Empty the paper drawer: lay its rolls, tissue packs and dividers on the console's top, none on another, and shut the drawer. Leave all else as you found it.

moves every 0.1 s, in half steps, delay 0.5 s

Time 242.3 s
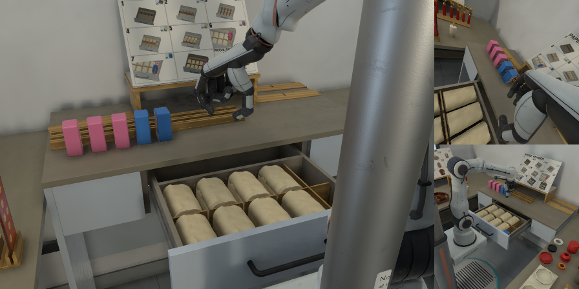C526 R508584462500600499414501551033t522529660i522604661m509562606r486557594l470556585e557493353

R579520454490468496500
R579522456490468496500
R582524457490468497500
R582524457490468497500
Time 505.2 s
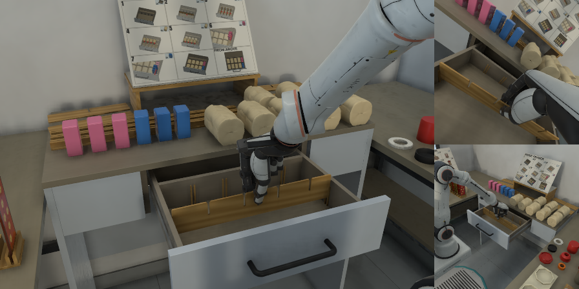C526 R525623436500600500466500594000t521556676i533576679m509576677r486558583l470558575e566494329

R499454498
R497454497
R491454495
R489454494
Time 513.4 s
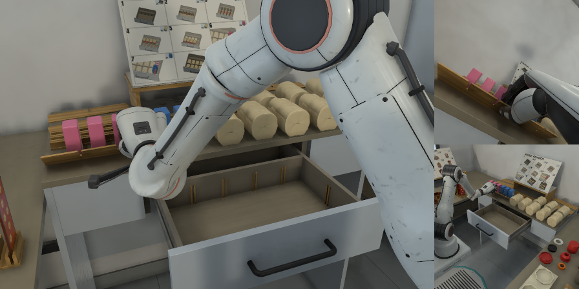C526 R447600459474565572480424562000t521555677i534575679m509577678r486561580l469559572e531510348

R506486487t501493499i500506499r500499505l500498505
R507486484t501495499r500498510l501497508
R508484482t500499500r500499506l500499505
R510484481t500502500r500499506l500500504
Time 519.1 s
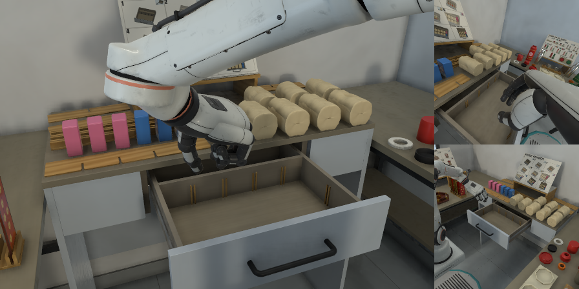C526 R499585408489594533586492550025t521543677i533590678m509590678r486557594l470555585e560495311

R539504485494532511500
R539504485494532511500
R539506485495532509500
R536510483495532509500
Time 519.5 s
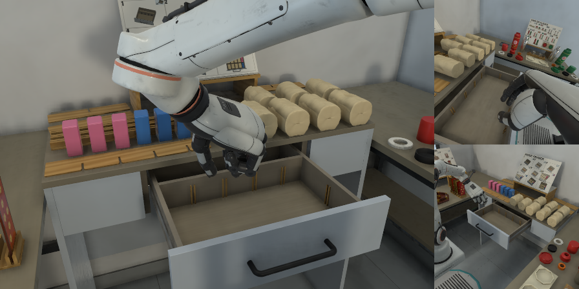C526 R507587405490594532596501527025t521543677i533590678m509590678r486557594l470555585e561495312

R536512483496532510500
R536514483497530514500
R537516479500532515500
R536518477502532516500
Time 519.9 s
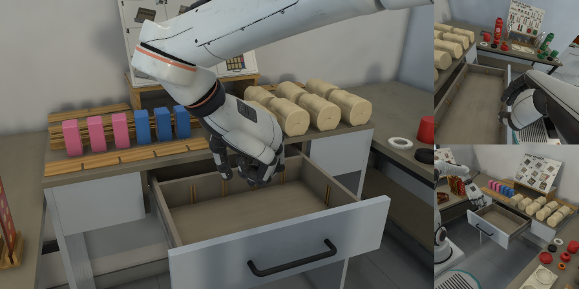C526 R515588401489595530599510503025t521543677i533590678m509590678r486557594l470555585e563494312

R535522475502532516500
R536520477500530517500
R534520478500530517500
R534520476502530516500
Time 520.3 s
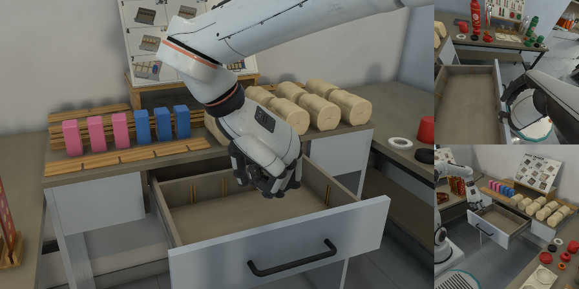C526 R522591397487594531596520479025t521543677i533590678m509590678r486557594l470555585e566494311

R533522474502532516500
R533520474502532516500
R535520475502530516500
R535522475502530516500
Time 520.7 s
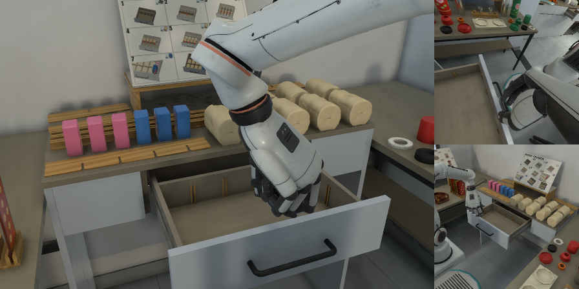C526 R530596393483592536584532457025t521543677i533590678m509590678r486557594l470555585e571493306

R534524476503532518500
R531524479502530516500
R526526483501524514500
R518532486501518513500
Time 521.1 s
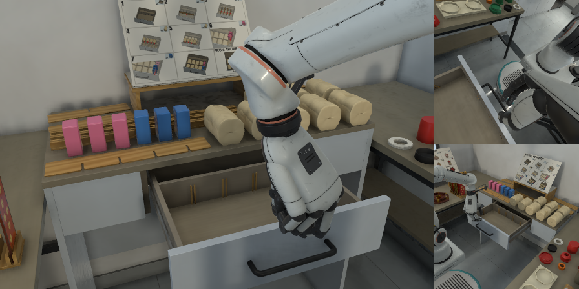C526 R536601388482588543566544439025t521543677i533590678m509590678r486557594l470555585e577493300

R512536491500514511500
R505538496500512506500
R500542500500508506500
R498540501500506506500
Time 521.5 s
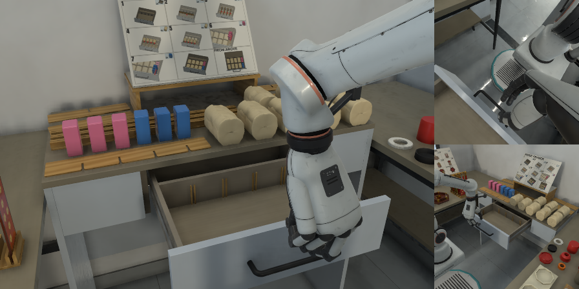C526 R543606383481585550545553428025t521543677i533590678m509590678r486557594l470555585e581493292

R501532502500504504500
R501522502501502502500
R501512502501502502500
hold
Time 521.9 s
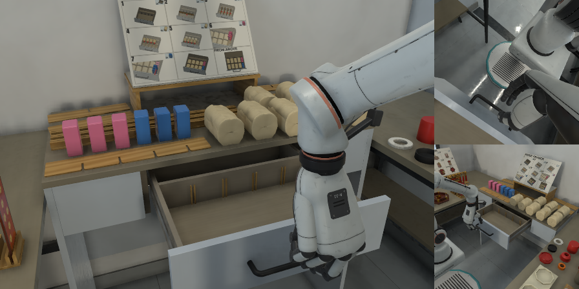C526 R545615382481583553533556424025t521543677i533590678m509590678r486557594l470555585e581493290

R502500499
hold
hold
hold
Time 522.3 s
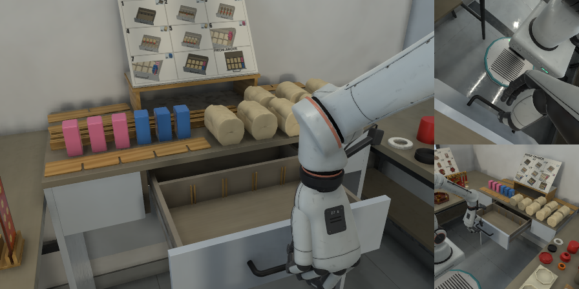C526 R544622382481582554529557423025t521543677i533590678m509590678r486557594l470555585e579493294

hold
R499500503
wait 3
R499508503
R500516506
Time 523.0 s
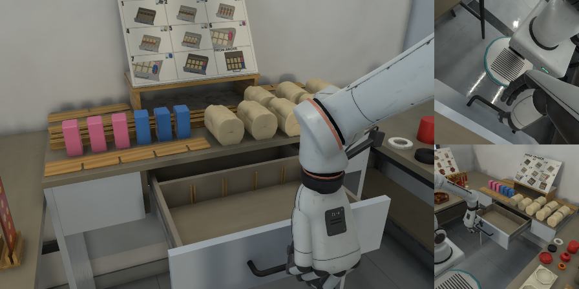C526 R545622382480582554528557423025t521543677i533590678m509590678r486557594l470555585e579493294

R500520506
R498518507501498502500
R498518507
R500518506i500499500m500499500
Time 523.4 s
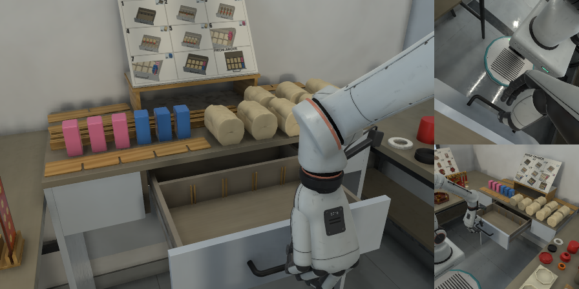C526 R544622383480582554528557423025t521543677i533590678m509590678r486557594l470555585e579493295

R500516506
R499514509
R497510510
R498510507
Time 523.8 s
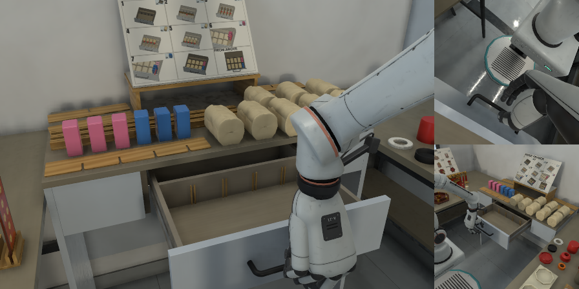C526 R544626384480582554529557423025t521543677i533590678m509590678r486557594l470555585e577493299

R498510507
R498510507
R500506504
hold
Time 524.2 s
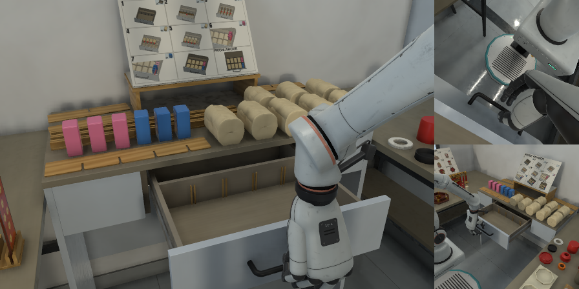C526 R543630386480582554529558423024t521543677i533589678m509589678r486557594l470555585e575493303

hold
R502496499t500503500i500498500m500497500
Rt500505500i500496500m500495500
Rt500505500i500496500m500495500
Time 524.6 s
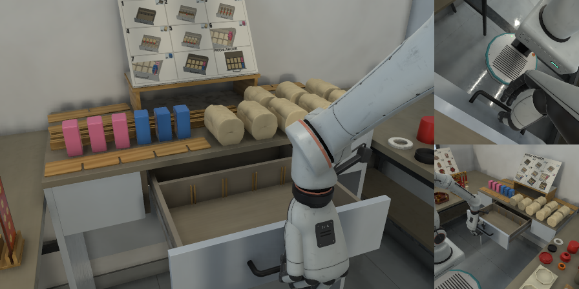C526 R543632388480582554529558423024t521543677i533589678m509589678r486557594l470555585e573493306

R500498500t500505500i500496500m500495500
Rt500505500i500496500m500495500
Rt500505500i500495500m500494500
Rt500505500i500495500m500500499
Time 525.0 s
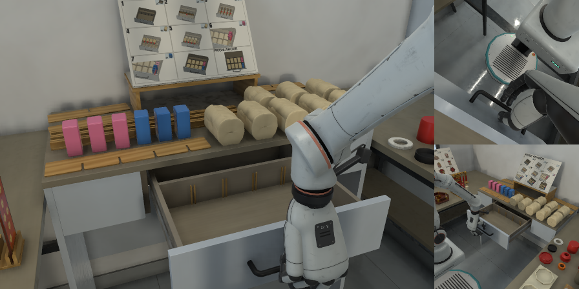C526 R543632388480582554529558423023t521544677i533588678m509588678r486557594l470555585e573493306

Rt500503499i500499500m500497499
Rt501510496i499496498m499494497r500500497l501501498
R499500503498502501500t502517494i498493497m499490496r500500496l501501496
R496500506t502519493i498491496m499489495r500500496
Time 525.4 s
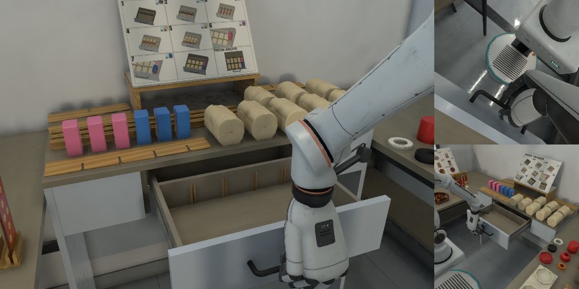C526 R543632388480582554529558423011t521550677i534583678m509582678r486557594l470555585e573493306

R497498508t502518494r500500496l501501496
R494500511r500500496l501501497
R492500523t501516495r500501496l500501497
R488500535t501515495m499488495r500501496l500500497
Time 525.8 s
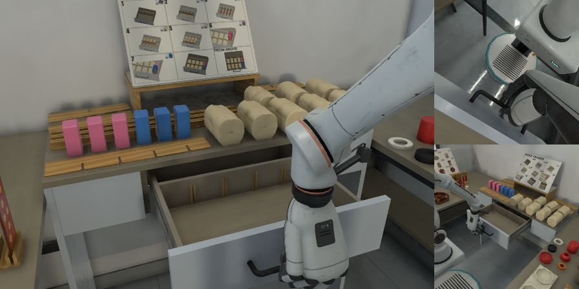C526 R543632388480582554529558423007t521552676i534581678m509581678r486557592l470556583e573493306

R483496545t501511496i498489496m499488494r500501496l500501497
R481490550t500502499i498487496r499501496l500501497
R479490556t500504498i498490497m500493497r499501497l500501497
R478492558r499501497
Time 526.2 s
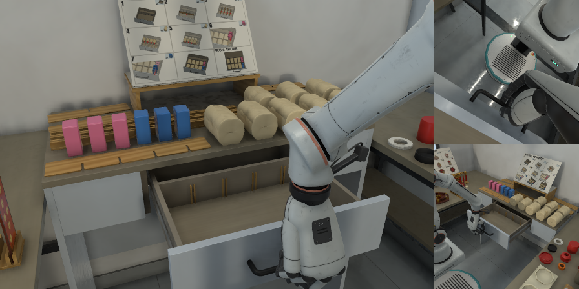C526 R542632390480582553528557423004t522556675i533582678m509581679r486557587l471557578e573493308

R507498484500500500500i498490497r500502498l500501498
R515498462
Rt501510497r500502499
Rt501510497i499494498
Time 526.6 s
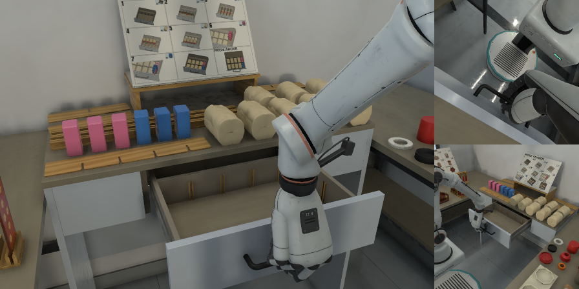C526 R539634398480583553528556422000t523566672i534583678m508577677r486559582l470558574e569494316

Ri499493498m499494497
Ri499492498
R501496502m499493497
R498496507500498500500t501510497m500493497
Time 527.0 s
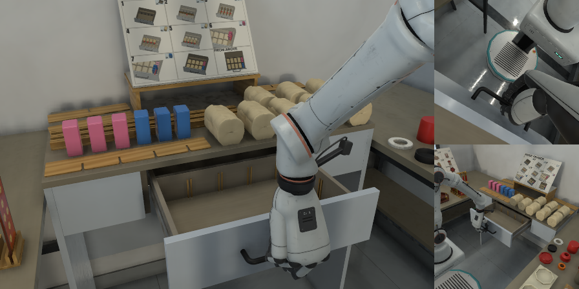C526 R539634398480582553527557422000t522561674i533578677m509575677r486560580l469560572e568495318

R499494509502498499500i498491497
R496494512i498490496m500493497
R492494523t500509497
R489494537
R484492547i498490497
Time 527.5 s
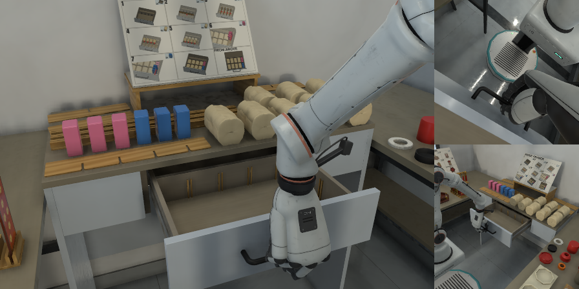C526 R539634399480582553527557422000t522562674i534579678m508575677r486561579l469560572e568495318

R483492554
R482494557
R482494557
R483492554t500509496m499492496
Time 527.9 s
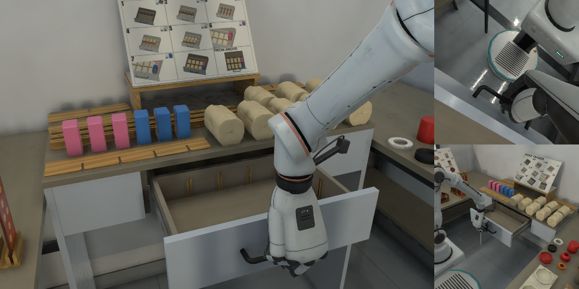C526 R538634401480582553528557423000t523565674i534580678m509575677r486561579l469560572e568495319

R485492553
R483494554
R481494555t500508497
R480492553
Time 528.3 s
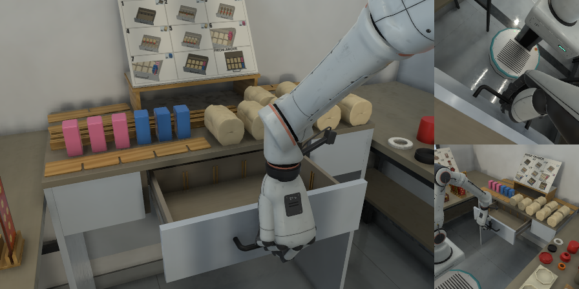C526 R534634411480582553528557422000t523566674i534580678m509575677r486561579l469560572e564498327

R483492554
R482492552503498501500m500492497
R482492552
R483492554
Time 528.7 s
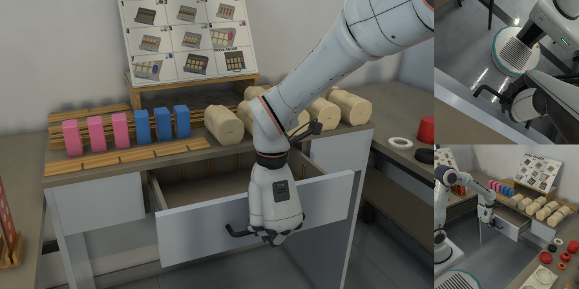C526 R530634422480583553528556422000t523566673i534580678m508575677r486561579l469560572e561501336

R483492554i497488496
R485494553
R508498482500500500500
hold
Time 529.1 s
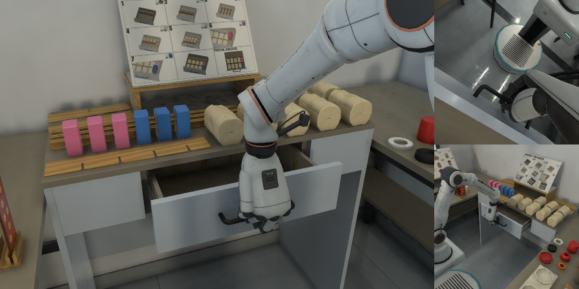C526 R527634432480583553528556422000t523566673i534581678m508575677r486561579l469560572e558506343

R510496470t501514494
Rt500513495m499494497
hold
R500494500
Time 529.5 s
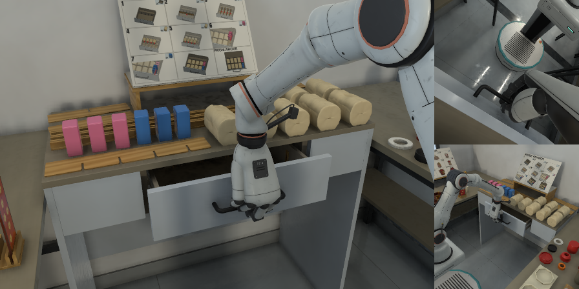C526 R522634444480582553528557423000t523566674i534580678m509574677r486561579l469560572e555512351

R499494503
R498494505
R497494508502498499500
R494492513
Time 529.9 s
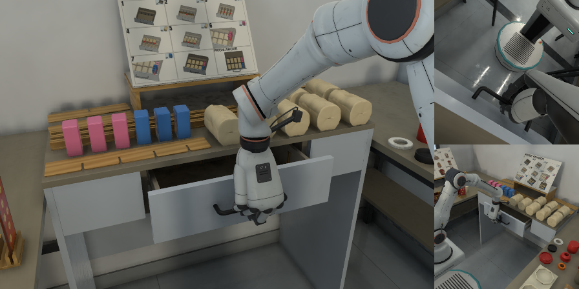C526 R524635439480582553528557423000t523562675i533577677m509572677r486561579l469560572e556509348

R491492525
R488494535
R489494537
R491494536
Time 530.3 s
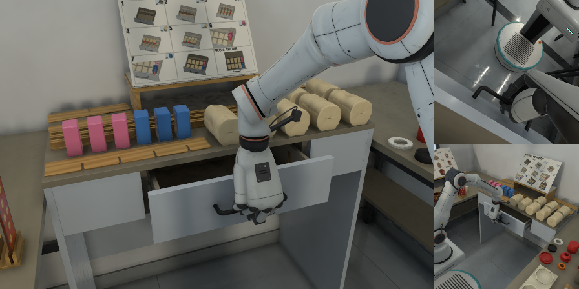C526 R524635439480583553528556422000t523563674i533578678m508572677r486561579l469560572e556509348

R489494537
R487494537
R489494537
R490494534
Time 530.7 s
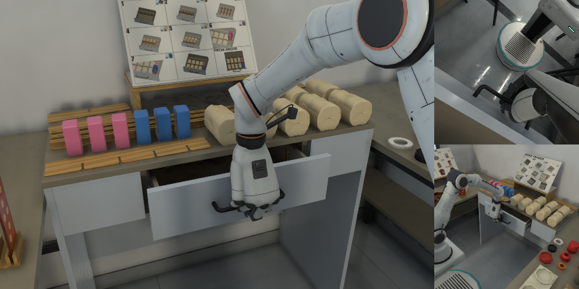C526 R522634444480582553528557423000t523564674i533579678m508573677r486561579l469560572e555512351

R491494527
R495494519
R496494517
R497494514
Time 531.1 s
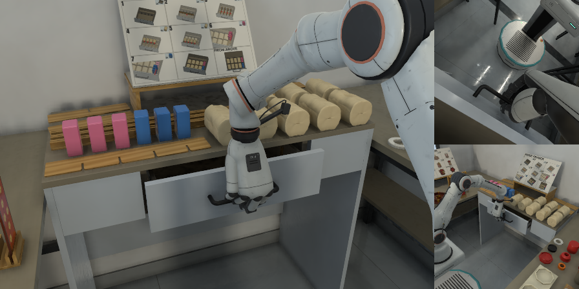C526 R519635451480582553528557423000t523564674i533579678m508573677r486561579l469560572e553516356

R499494509
hold
hold
R501492504
